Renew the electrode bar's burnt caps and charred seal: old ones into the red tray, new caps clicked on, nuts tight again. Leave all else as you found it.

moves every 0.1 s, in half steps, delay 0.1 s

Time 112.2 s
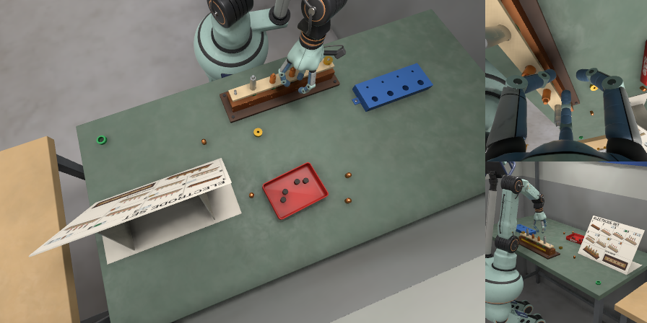C572 R544656367494599492440490420037t500473647i523514647m477513647e486560424

R583460575499570498500
R579462575500568500500
R572472569502564499500
R558498553501552497500
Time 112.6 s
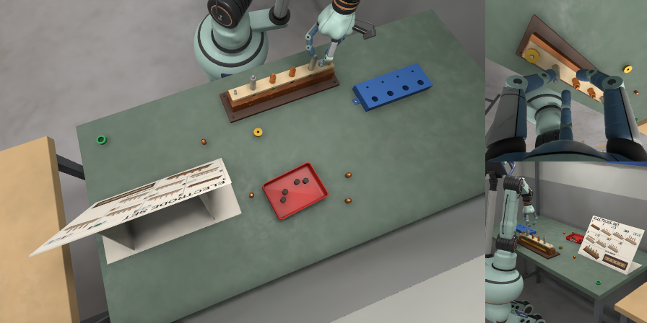C572 R561647384491599494408489461037t500473647i523514647m477513647e491560421

R544524540500540500500
R526544524502522499500
R514556511
R503550503
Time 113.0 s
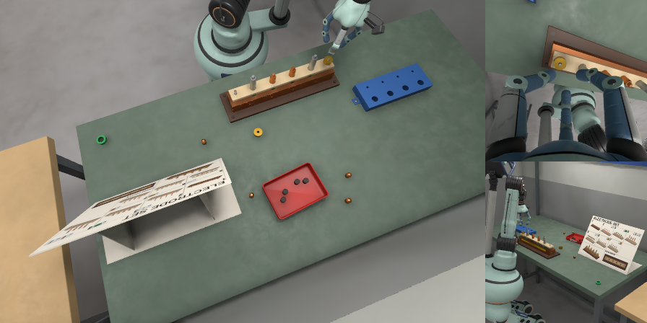C572 R569653392490599496402489485037t500473647i523514647m477513647e497561418

R500536500500500500500
R498520501
hold
R500500500
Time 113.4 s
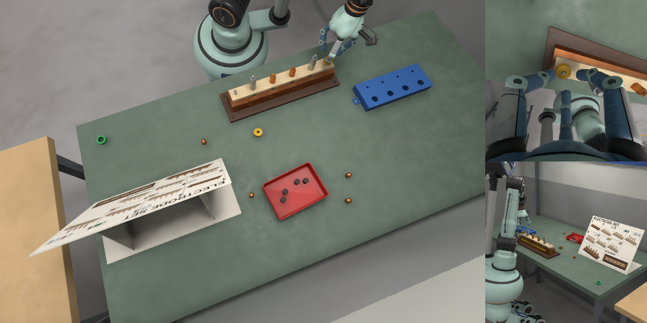C572 R569660392490599496402489485037t500473647i523514647m477513647e499562417

hold
R502502499
R504514498
R505528498
R504534498
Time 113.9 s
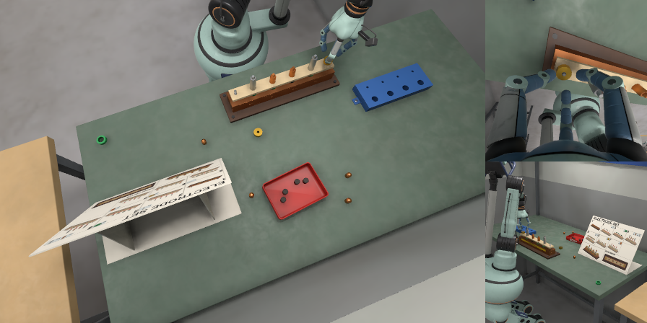C572 R570662392490599496402490485037t500473647i523514647m477513647e501562417

R500532500
R500518500
R500506500
hold
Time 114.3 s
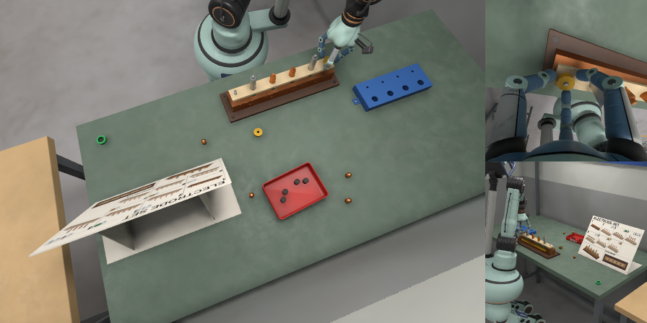C572 R570667391490599496402490485037t500473647i523514647m477513647e503563416

Rt500505500i495497500m505497500
hold
Rt500505500i495497500m505497500
Rt500505500i495497500m505497500
Rt500505500i495497500m501500500
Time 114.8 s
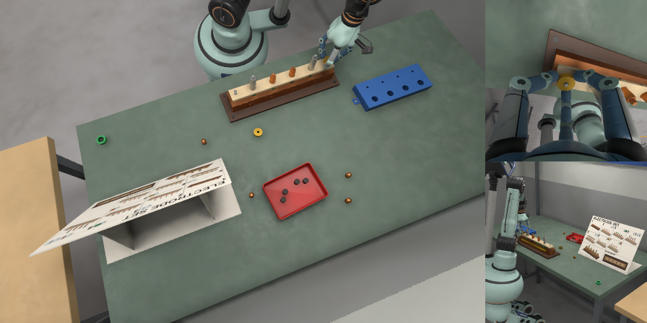C572 R570667391490599496402490485028t500478647i519511647m481511647e503563416

Rt500503499i496497498m505497498
Rt500507496i490494494m511493494
Rt500509495i488493493m514492493
hold
Rm512493494
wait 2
R500500500504450500500
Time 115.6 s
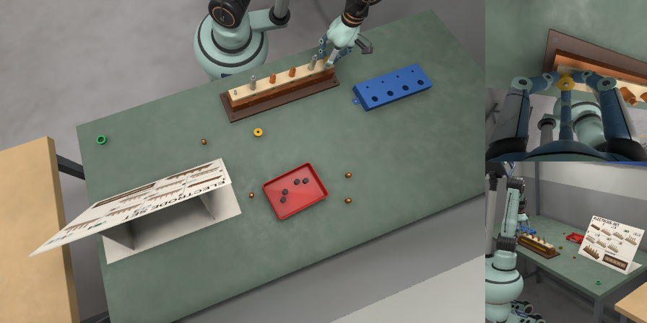C572 R570668391490599496402490485024t500480646i517510647m482510647e503563416

R500500500510402502500
R500500500511384504500m514493494
R500500500511382504500t500510496i487492493m515493493
R500500500512382503500t500512495i486491492m517492491
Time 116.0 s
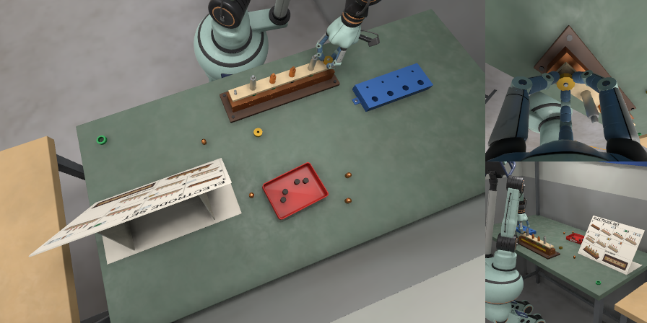C572 R570668391490599496435490425024t500480646i516510646m482510647e503563416

R500500500512384503500i485491492m518491491
R500500500511384504500
R498500501511384504500i486491493
R498500501511384504500
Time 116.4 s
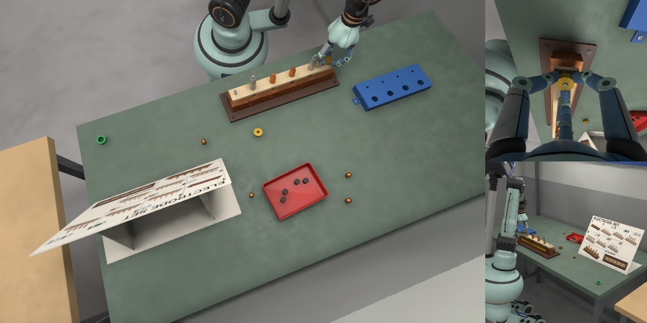C572 R570668391491599496517497401024t500479646i516510646m482509647e503562416

R498500501513382505500
R498500501511384506500
R500500500511382504500
R497500499511384504500
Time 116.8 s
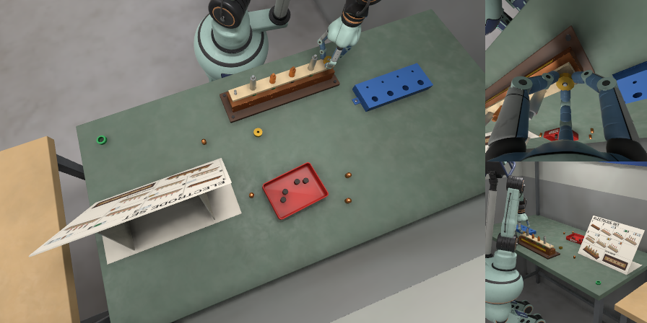C572 R570668392491599496587506452024t500479647i516509646m482509647e503562416

R497500499511382506500t500514494m517493491
R499500498511384506500
R499500498511384506500
R499500498511384504500
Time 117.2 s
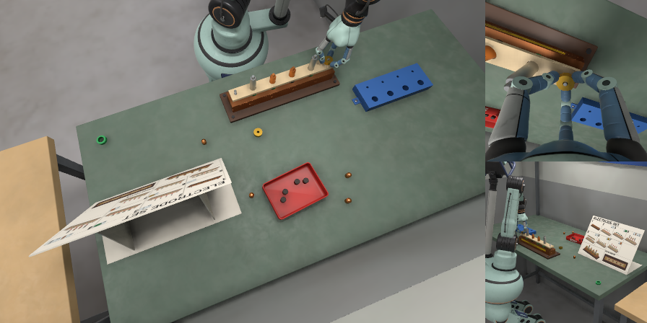C572 R570667392491599496596510528023t500479647i517509646m483509646e503562416

R499500498511384504500t500510495i488493494m511493494
R499500498511382504500t500503499i496498499m504497499
R499500498509400505500t500499500i501500500m499500500
R500492500501484502500t500496500i502501500m497501500
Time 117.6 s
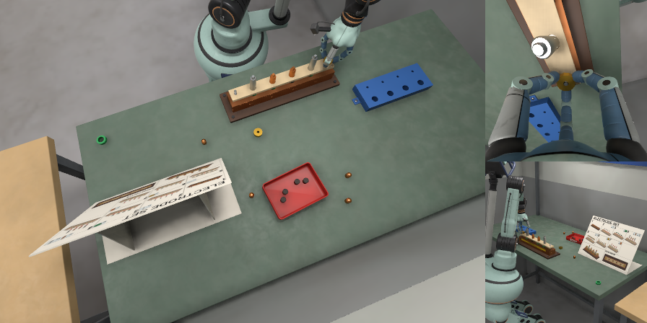C572 R570667392491600496538507592024t500479647i518510647m483510646e503562416

R500486500493570499500t500495500i503501499m497502500
R500484500489610496500
R500488500489618496500
R500494500490616498500i502501500m499501500
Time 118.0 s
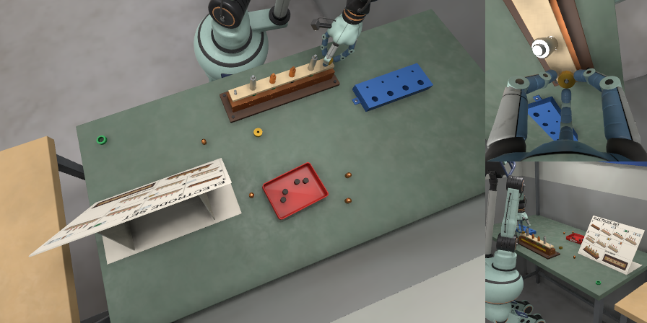C572 R570665392491599496571509570033t500474647i521511646m480512646e501562416

R500498500488616499500m498500500
R502500499488616497500i501501500m498500500
R502500499489616496500
R500500500489616496500
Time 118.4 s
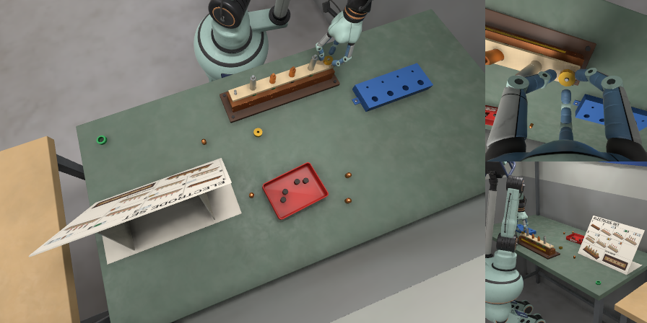C572 R570664391490599496599509488035t500474647i522512646m478512646e502562416

R500500500488616497500
R500500500488618497500
R500500500489618496500
R500500500489616496500
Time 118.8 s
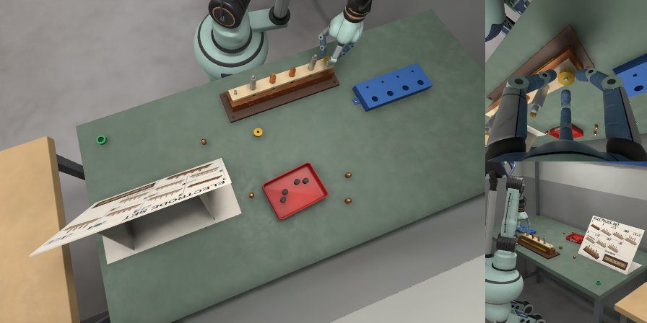C572 R570664391490599496562503421035t500474647i522512646m478512646e502562416

R500500500488616497500
R500500500488616497500
R500500500489616496500
R500506500489616496500
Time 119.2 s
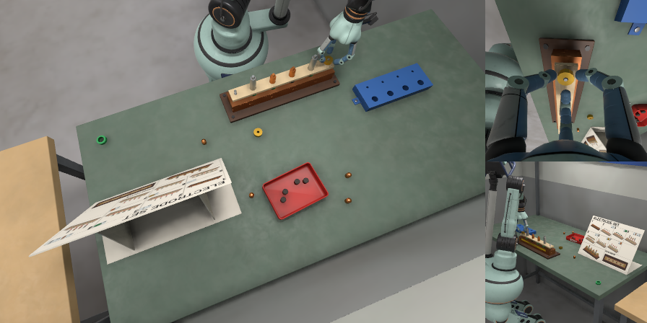C572 R570664391490599496468493405035t500474647i522512646m478512646e502562416

R500514500488618497500t500505500i496498501m504498501
R500516500488614497500
R498514501489600496500t500505500i496498500m504498500
R498508501497518499500t500505500i494497500m501500500
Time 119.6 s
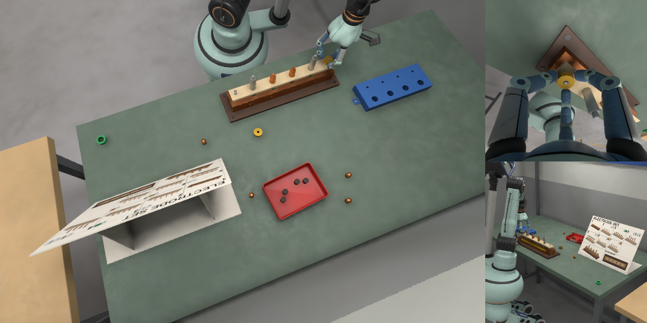C572 R570667391490599496407490465029t500478647i520511647m480511647e503562416

R500502500505432502500t500501500
R500500500511392504500t500503498i497498498m505498498
R498500501512382503500t500508496i492494495m512493495
R500500500512382503500t500513494i486490491m517490491
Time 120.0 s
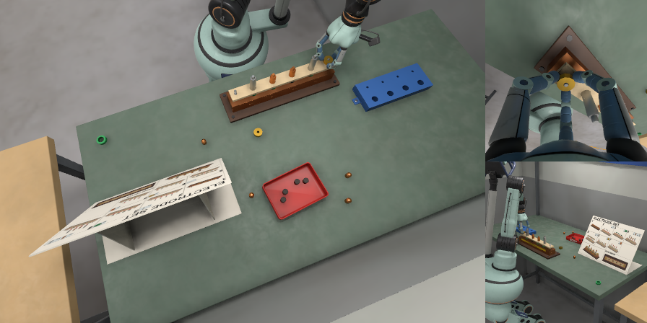C572 R570667391490599496435491425026t500479647i517511647m481511647e503562416

R500500500511384504500t500514494i484490491m518490491
R500500500511382504500
R500498500511382504500i486491492m517491491
R500498500512384503500
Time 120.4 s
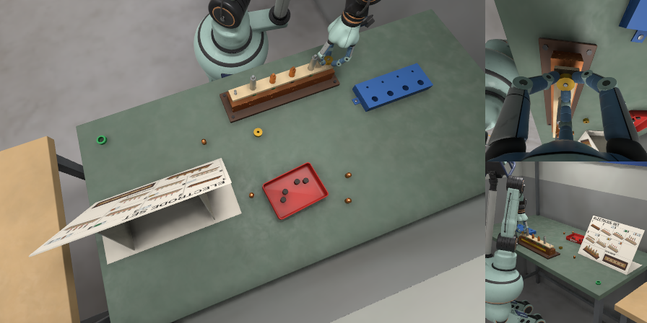C572 R570668392490599496518498402024t500480647i516510646m482510647e503562416

R500498500512384503500
R500498500511382504500
R500498500511382504500
R499498498511382506500
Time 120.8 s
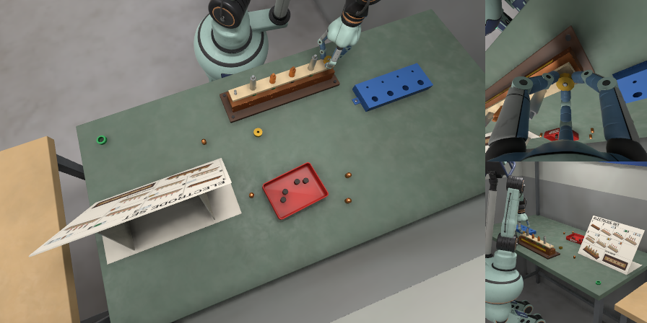C572 R570667392491599496587506452024t500479647i516509646m482509646e503562416

R499498498511382506500
R500498500511384504500
R499498498512382503500t500515493m514491492
R499498498511384504500
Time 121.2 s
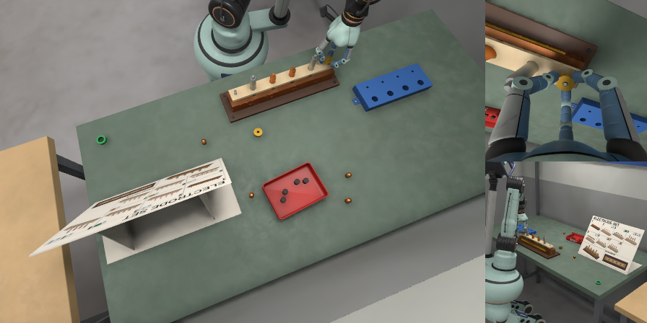C572 R570667392491600496592510539024t500479647i517509646m483510646e503562416

R500498500511386504500
R500498500511386504500
R499498498511382504500t500511495i488493494m510493495
R499498498511382504500t500504499i496497499m504497499
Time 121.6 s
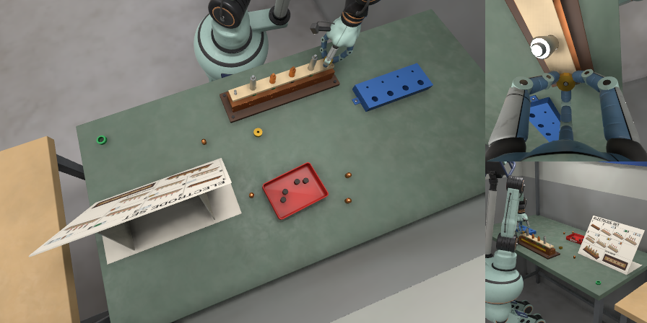C572 R570667392491600497539507592023t500480647i518509646m484510645e503562416

R500498500509390505500t500499500i501500500m499500500
R500500500506432504500t500496500i503501499m498501500
R500500500503476501500t500495500i503501499m497502500
Rt500497500
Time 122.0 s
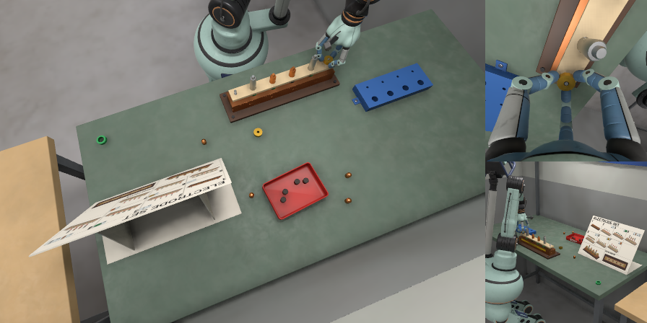C572 R570667392490599496467500594028t500478647i520511647m481511646e503562416

hold
R500500500498510501500t500499500i501501500
R500492500496550500500m499500500
R500486500492592497500
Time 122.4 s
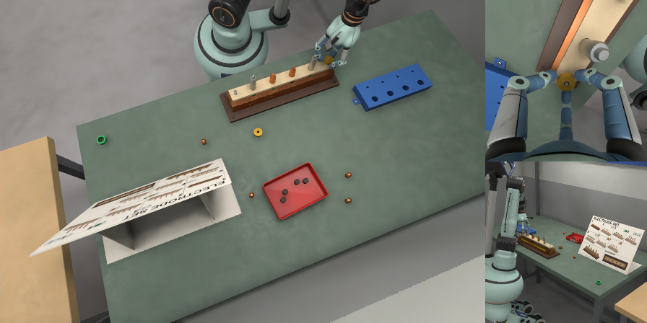C572 R570667392490599496472501596033t500474647i522512646m480512646e503562416

R500484500489614496500m499500501
R500488500488616497500m499501501
R500494500488616499500i500501500
R500498500489616496500
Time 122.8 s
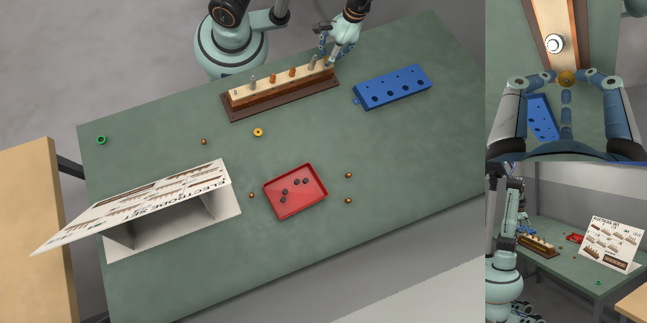C572 R570664392490599496554509584035t500474647i522512646m478513647e501562416

R502500499489614496500
R500500500489614496500
R500500500489616496500
R500500500489616496500
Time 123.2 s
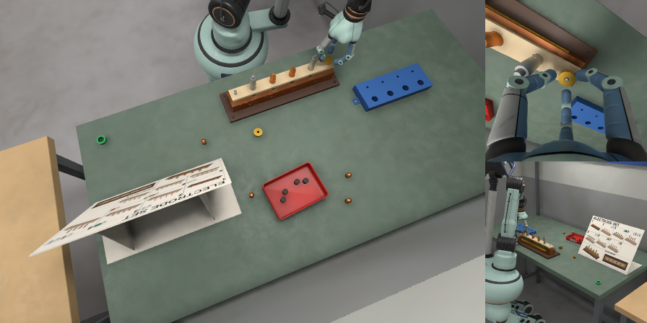C572 R570664392490599496597510521035t500474647i522513646m478513647e501562417

R500500500490616498500
R500500500490616498500
R500500500488616497500
R500500500488614497500
